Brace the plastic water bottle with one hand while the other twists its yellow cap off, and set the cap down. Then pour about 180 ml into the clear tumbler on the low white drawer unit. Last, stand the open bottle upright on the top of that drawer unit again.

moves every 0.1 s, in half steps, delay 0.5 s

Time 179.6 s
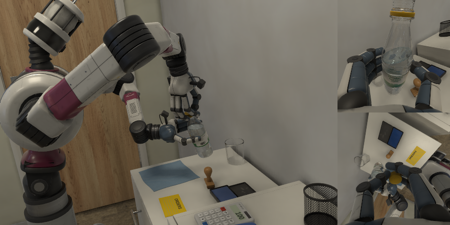C517 R509591519513599510428516433019t500484643i523492639m500521646r477519647e481520438 L515618559597502477478534408051t500540645i523472645m500471646r477471646e439577637

R501604490497520507500e524548525
R498604492497516507500e524554525
R499606494e523556526
R499606498498504501500e520556525
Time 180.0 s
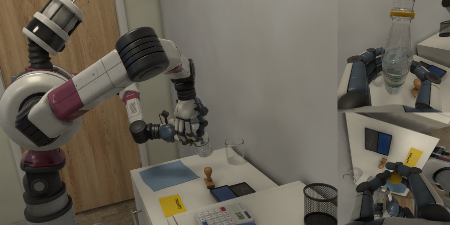C517 R509614515505600503416506446018t500484643i523492639m500521646r477519647e488529442 L515618558597502477478534408051t500540645i523472645m500471646r477471646e439577637

R497596499
R499584498t500523489r500477490
R500566500
R500548500
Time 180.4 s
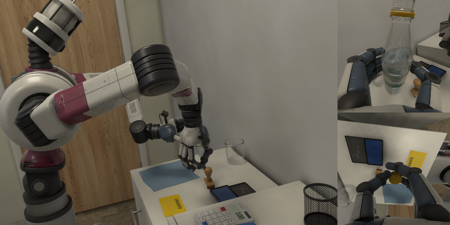C517 R510640514500600499409499458018t500484643i523492639m500520646r477519647e493541448 L515618559597502477478534408051t500540645i523472645m500471646r477471646e438577637

R498526501
hold
R500500500
hold
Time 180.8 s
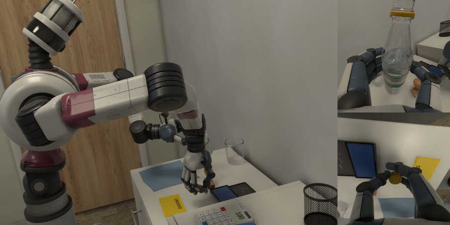C517 R510657513499600499409499458018t500484643i523492639m500520646r477519647e496551453 L515618558597502477478534408051t500540645i523472645m500471646r477471646e438577637

hold
R500504500
R500508500
R498510501
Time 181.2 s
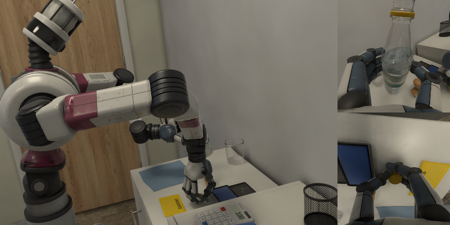C517 R509662514500600499409499458018t500484643i523492639m500520646r477519646e496553454 L515618559597502477478534408051t500540645i523472645m500471646r477471646e438577637

R498510501
R500510500e501512497
R500500500
hold
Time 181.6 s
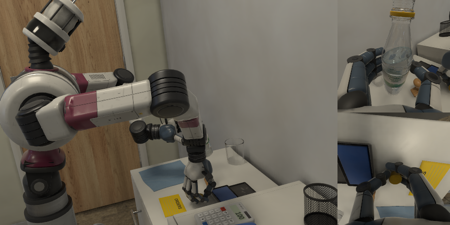C517 R510663514500600499409499458018t500484643i523492639m500520646r477519646e496553455 L515618559597502477478534408051t500540645i523472645m500471646r477471646e438577637

hold
hold
hold
hold
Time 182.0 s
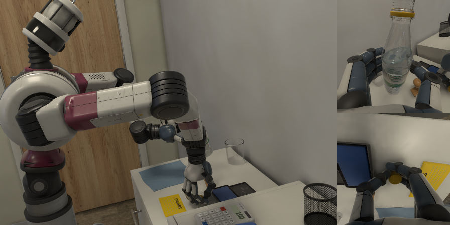C517 R509663514499600499409499458018t500484644i523492639m500520646r477519646e496554454 L515618558597502477478534408051t500540645i523472645m500471646r477471646e438577637

Rt500515494m500488496r500486495
Rt500503499m500498499r500498499
Rt500499500i500501500m500501500r500501500
Rt500498500i500503500m500502500r500502500
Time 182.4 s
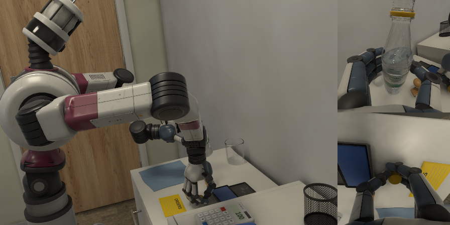C517 R509663514500600499409499458018t500484644i523492639m500520646r477519646e496554454 L515618558597502477478534408051t500540645i523472645m500471646r477471646e438577637

Rt500497500i500505501m500503500r500503500
Rt500494500i500511503m500506500r500506500
Rt500483500i500525505m500516500r500516500
Rt500475500i500531506m500520500r500523500
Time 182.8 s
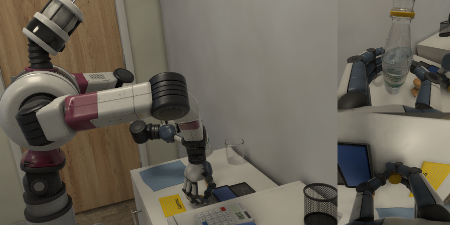C517 R509663514500600499409499458022t500482644i523492639m500521646r477520646e496554454 L515618559597502477478534408051t500540645i523472645m500471646r477471646e438577637

Rt500477499i500525504m500519499r500522499
Rt500491500i500522502m500515499r500517499
Rt500499500m500503500r500510499
Rt500504501i500510501m500495501r500495501
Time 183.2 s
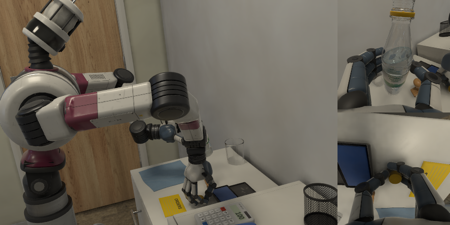C517 R509663514500600499409499458029t500478644i523500641m500525646r477524646e496554454 L515618559597502477478534408051t500540645i523472645m500471646r477471646e438577637

Ri500507501m500491501r500489501
Ri500506501r500489501
Rt500501500i500505500m500496500r500493500
Ri500504500m500497500
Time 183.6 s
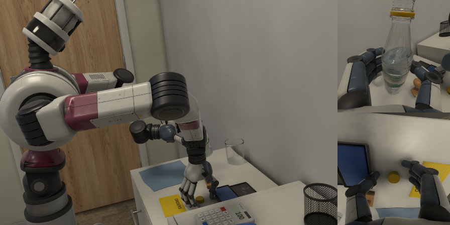C517 R509663514500600499409499458071t500458644i523532646m500547646r477549646e496554454 L515618559597502477478534408051t500540645i523472645m500471646r477471646e438577637

hold
hold
Rm500498500
Ri500499500
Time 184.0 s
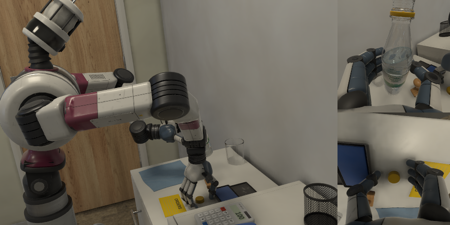C517 R509663514500600499409499458060t500461645i523537647m500539647r477539647e496554454 L515618559597502477478534408051t500540645i523472645m500471646r477471646e438577637

R500494500
R500480500m500498500
R500462500i500498500m500499500
R500442500m500501500
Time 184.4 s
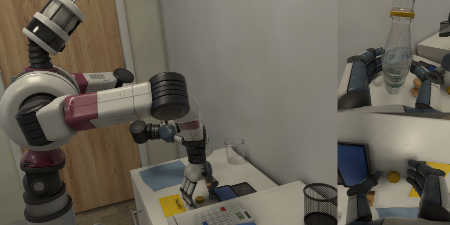C517 R509663514500600499409499458059t500462645i523540647m500538647r477537646e496554454 L515618559597502477478534408051t500540645i523472645m500471646r477471646e438577637

R500426500i500498500m500501500
R500412500
R503404505503500501500 L502500508501498502500
R510400513506500499500 L510502524505494504500
